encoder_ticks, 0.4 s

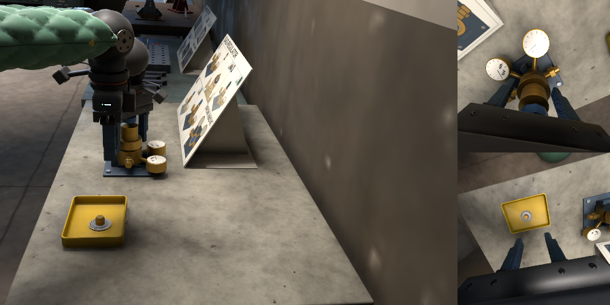R joints 28 108 -24 124 106 -86 45, 503 -590 162, 0 0 -100, 33 94 0, 44. L joints 90 -7 -87 87 89 -93 -150, 605 -370 70, 0 0 -100, -90 -43 0, 74. Torso joints 556. Camera 305 -1374 534, 46 79 -42, 88 -47 8
2369,3276,1774,3456,3249,1075,2557,44,3070,1964,1062,3043,3064,988,343,74,556

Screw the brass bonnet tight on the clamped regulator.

2370,3276,1775,3456,3250,1074,2557,44,3073,1965,1062,3045,3065,989,913,68,555
